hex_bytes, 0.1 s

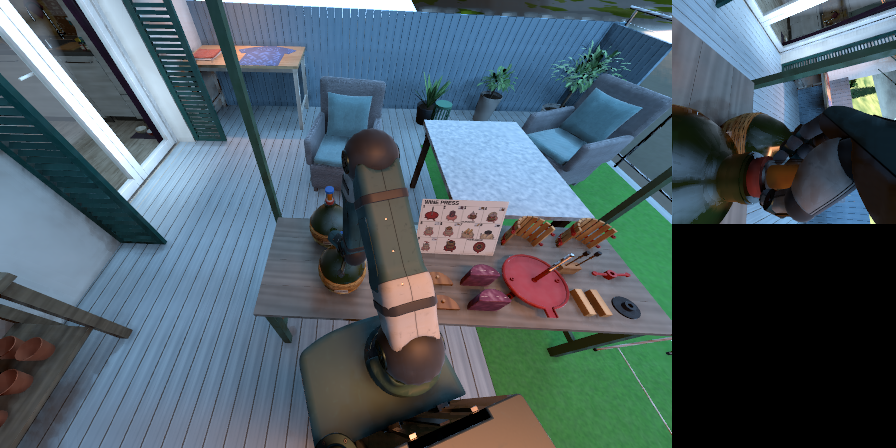R 27 791 527, 30 86 41, -72 -8 69, 28, tips 14 23 124, 21 67 124, 4 66 125. Base. Head -17 52. Camera 1804, 0 78 62, 100 0 0

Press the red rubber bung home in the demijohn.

7F88017F3800800800DC3800800800800800800800800800800800800800800
